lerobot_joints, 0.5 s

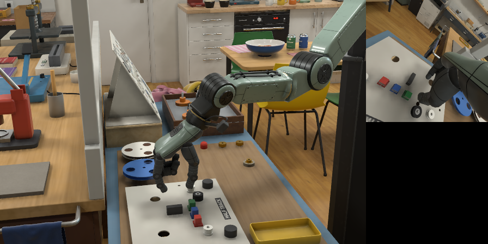R joints 28 45 52 -16 -68 29, 742 -386 86, -4 4 -100, 57 -82 -6, 28, tips 20 23 148, 20 89 150, 7 52 90, -13 48 79. Torso joints 720. Base. Camera 1725 138 656, -84 -43 -34, -45 89 -2
{"j1.pos": 27.7, "j2.pos": 45.5, "j3.pos": 51.9, "j4.pos": -16.2, "j5.pos": -67.6, "j6.pos": 29.3, "grip.pos": 24, "thumb_x.pos": 19.5, "thumb_y.pos": 23.4, "thumb_z.pos": 148.4, "index_x.pos": 19.5, "index_y.pos": 89.1, "index_z.pos": 149.7, "middle_x.pos": 7.5, "middle_y.pos": 52.0, "middle_z.pos": 89.6, "ring_x.pos": -13.4, "ring_y.pos": 48.4, "ring_z.pos": 79.4, "t1.pos": 719.6, "forward.pos": 0.0, "left.pos": 0.0, "turn_left.pos": 0.0}

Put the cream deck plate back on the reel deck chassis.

{"j1.pos": 25.4, "j2.pos": 54.9, "j3.pos": 30.9, "j4.pos": -18.6, "j5.pos": -56.6, "j6.pos": 34.7, "grip.pos": 24, "thumb_x.pos": 19.6, "thumb_y.pos": 23.4, "thumb_z.pos": 148.2, "index_x.pos": 20.0, "index_y.pos": 88.7, "index_z.pos": 149.7, "middle_x.pos": 7.3, "middle_y.pos": 52.1, "middle_z.pos": 88.9, "ring_x.pos": -13.4, "ring_y.pos": 49.2, "ring_z.pos": 79.6, "t1.pos": 719.6, "forward.pos": 0.0, "left.pos": 0.0, "turn_left.pos": 0.0}
